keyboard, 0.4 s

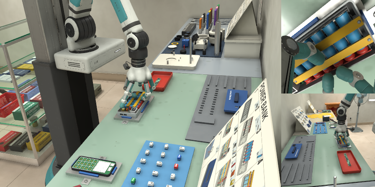R -41 544 1076, -4 100 -1, 95 3 -32, 24, tips 0 -21 133, 111 -36 131, 12 16 133, -11 15 133, -112 -36 130. Base. Camera 1343, -3 44 90, 100 7 0

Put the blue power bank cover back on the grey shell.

> r8 z6 thumb 0 -5 0 index 2 -1 -1 middle 3 5 0 ring -3 4 -1 little -1 0 -1
